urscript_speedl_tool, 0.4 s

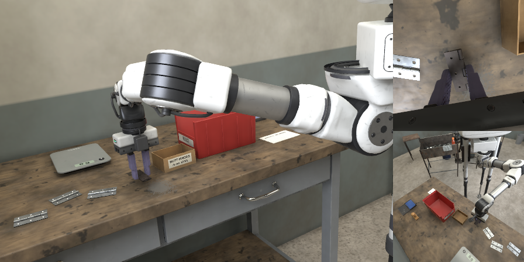R -190 379 890, 0 100 0, 84 0 54, 26. Camera 413, -3 29 96, 100 9 0

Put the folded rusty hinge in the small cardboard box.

speedl(in_tool([0.006, 0.021, -0.075, 0.00, 0.00, -0.66]), a=5)
rq_move(202)
